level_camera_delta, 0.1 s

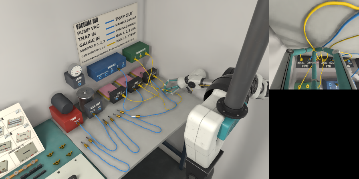R 221 1074 1283, -59 70 40, -78 -36 -51, 7, tips 0 -13 199, 9 6 199, -5 3 198. Base. Camera 1101, 0 64 77, 100 0 0

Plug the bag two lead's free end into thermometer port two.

R496500478501513500493t500504499i496495498m500500500
